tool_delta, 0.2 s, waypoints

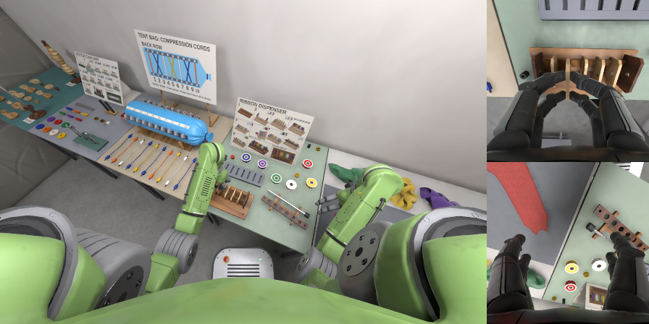R 385 663 202, 0 100 0, -100 0 0, 126, tips 18 -74 147, 18 74 147, -18 74 147, -18 -74 147. L -113 716 332, -1 100 0, 92 1 -39, 1, tips 18 8 146, 18 -9 146, -18 -8 146, -18 8 146. Base. Head 0 57. Camera 830, 0 84 54, 100 0 0

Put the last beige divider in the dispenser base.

R500500500500500500500 L497500519500500500499t500489495i500516493m500517492r500484493 B500500500 E499500
